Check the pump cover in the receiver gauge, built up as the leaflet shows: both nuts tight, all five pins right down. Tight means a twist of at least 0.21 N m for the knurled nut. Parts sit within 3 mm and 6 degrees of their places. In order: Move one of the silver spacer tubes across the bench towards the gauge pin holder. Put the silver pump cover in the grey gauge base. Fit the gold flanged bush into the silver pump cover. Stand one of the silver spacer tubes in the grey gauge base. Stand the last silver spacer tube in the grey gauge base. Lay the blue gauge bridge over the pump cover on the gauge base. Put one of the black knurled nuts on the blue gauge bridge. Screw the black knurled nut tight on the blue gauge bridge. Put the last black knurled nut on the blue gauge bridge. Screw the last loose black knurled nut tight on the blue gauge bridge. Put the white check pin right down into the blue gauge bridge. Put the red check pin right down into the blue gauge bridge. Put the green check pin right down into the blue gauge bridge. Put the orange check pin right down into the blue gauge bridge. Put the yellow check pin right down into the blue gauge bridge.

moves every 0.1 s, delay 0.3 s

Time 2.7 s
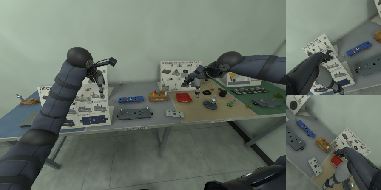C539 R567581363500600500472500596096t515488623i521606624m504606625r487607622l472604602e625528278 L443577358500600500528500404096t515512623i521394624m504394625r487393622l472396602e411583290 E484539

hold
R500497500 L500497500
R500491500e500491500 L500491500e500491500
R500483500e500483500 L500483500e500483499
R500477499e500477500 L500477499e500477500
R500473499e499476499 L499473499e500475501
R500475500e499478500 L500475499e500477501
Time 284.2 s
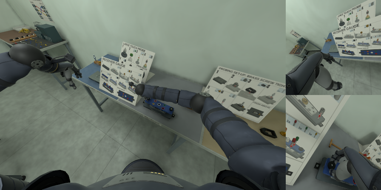C550 R510651369500600500564500577019t511530623i524565624m506564624r489543556l478541551e564587312 L409588349500600500518500402073t515497625i524409626m506409626r490460566l479461559e365556261 E500550

R501499502500504500500
R501500502501504500500
R501499502501504500500t512531487
R501499502500504500500
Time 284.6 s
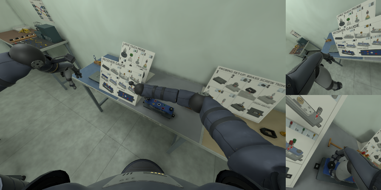C550 R510651369500600499568501574019t512530623i524565624m507564625r489543556l478541551e563587313 L409588349500600500518500402073t515497625i524409626m506409626r490460566l479461559e365556261 E500550

R501499502500504500500
R501499502500504500500
R501499502500505500500t513531487i497487496
R501499502500505500500
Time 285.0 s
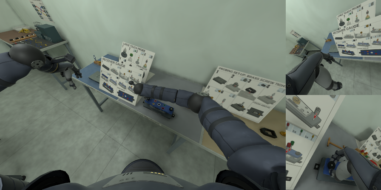C550 R510651369500600500571500571019t512530623i524565624m507564625r489543556l478541551e562587313 L409588349500600500518500402073t515497625i524409626m506409626r490460566l479461559e365556261 E500550

R501499502500504500500
R501499502500504500500
R501499502501504500500
R501499502501504500500t514531486
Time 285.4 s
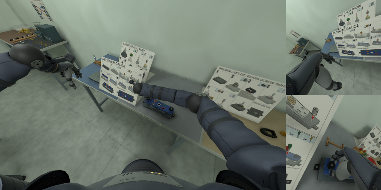C550 R510651369500600499574501567020t512530624i523566625m507564625r489543556l478541551e560587313 L409588349500600500518500402073t515497625i524409626m506409626r490460566l479461559e365556261 E500550

R501499502500505500500
R501499502500505500500
R501499502500504500500
R501499502500504500500
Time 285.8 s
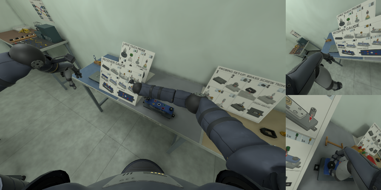C550 R510651369500600500577500563020t513530624i523566625m507563625r489543556l478541551e559588313 L409588349500600500518500402073t515497625i524409626m506409626r490460566l479461559e365556261 E500550

R501500502500505500500
R500500500500500500500
hold
hold
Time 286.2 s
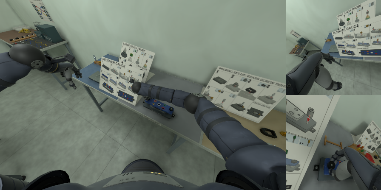C550 R510651369500600500581500559020t513530624i523566625m507563624r489543556l478541551e558588313 L409588349500600500518500402073t515497625i524409626m506409626r490460566l479461559e365556261 E500550

Rt513531486i498485495
hold
Rt512527490i498486496m499488495
R500500501500497500500t506513496i498494498m499494498
R500500501500491500500t499500500i499500500m500501500
R500500501500491500500t500498500i500502500m500502500
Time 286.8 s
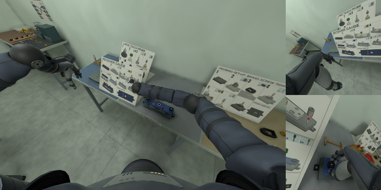C550 R510651369500600500580500560019t514530623i524566625m507563625r489543556l478541551e558588312 L409588349500600500518500402073t515497625i524409626m506409626r490460566l479461559e365556261 E500550

Rt500497500i500503500m501503500
Rt500497500i500504500m501504500
Rt501490500i500509500m500510500r500498502l500499502
Rt501490500i500507500r500499504l500499503
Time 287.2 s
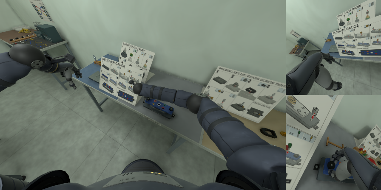C550 R510651369500600500573500568025t514527624i524568625m506565625r489543556l478541551e561588312 L409588349500600500518500402073t515497625i524409626m506409626r490460566l479461559e365556261 E500550

Rt501493500i500503500r501497505l501497504
Rr500499506l501499505
R501489500
R501474500t500501500r500500504l500500504
